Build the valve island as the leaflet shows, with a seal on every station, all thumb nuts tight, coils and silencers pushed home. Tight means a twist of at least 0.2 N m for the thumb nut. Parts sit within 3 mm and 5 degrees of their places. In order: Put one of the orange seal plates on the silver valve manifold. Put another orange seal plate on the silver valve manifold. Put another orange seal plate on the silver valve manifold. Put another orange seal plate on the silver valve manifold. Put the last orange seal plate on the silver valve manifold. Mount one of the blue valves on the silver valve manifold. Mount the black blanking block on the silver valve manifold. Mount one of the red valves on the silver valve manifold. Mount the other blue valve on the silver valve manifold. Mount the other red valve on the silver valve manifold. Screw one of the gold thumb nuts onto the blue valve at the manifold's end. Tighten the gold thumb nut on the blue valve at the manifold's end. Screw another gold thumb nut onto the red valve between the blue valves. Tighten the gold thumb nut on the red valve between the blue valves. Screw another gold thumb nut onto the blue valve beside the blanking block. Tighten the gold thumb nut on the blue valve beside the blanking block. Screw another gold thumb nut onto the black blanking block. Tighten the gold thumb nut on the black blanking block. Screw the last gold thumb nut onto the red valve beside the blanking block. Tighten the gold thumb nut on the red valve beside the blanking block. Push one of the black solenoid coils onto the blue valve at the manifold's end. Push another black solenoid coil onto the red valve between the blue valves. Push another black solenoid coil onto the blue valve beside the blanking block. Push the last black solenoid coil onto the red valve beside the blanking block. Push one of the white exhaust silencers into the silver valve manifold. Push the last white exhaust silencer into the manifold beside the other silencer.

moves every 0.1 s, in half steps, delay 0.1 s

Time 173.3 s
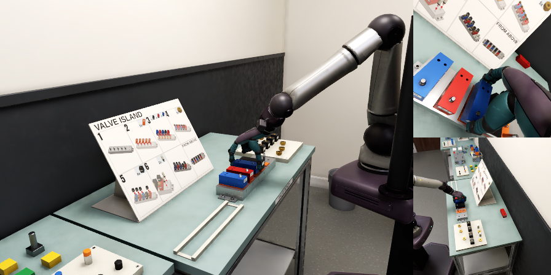C517 R529601501501600502413500550079t514500625i524593625m506594626r490543556l478542550e627497488

R502510500
hold
R502502500
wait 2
Rt501510501i500495501m500495500
Rt501500500i500499500m500499500
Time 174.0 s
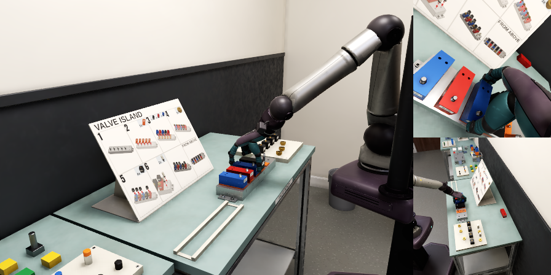C517 R529603501501600502413500550080t515499625i524594625m506594625r490543556l478542550e626498487

Rt500498500i500502500m500502500
Rt500496500i500504500m500504500
Rt500495500i500507500m500507500r500499502l500499501
Rr500496503l501498505
Rm500503500r500498506l500498504
Rr500499504l501498504
Ri500499500r500500503l500499504
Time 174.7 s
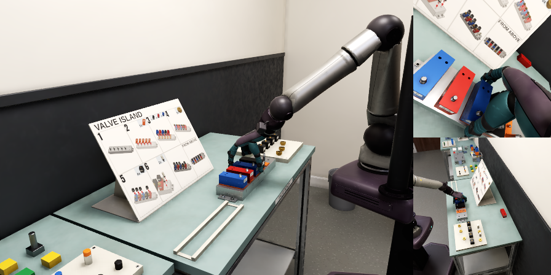C517 R530603501501600502413500550094t515493624i524602625m506601625r490540559l478540554e626498487

Rr500501504l501500504
R502494500
R502490500r500500502
R502476500r500500502l500500501
R502458500
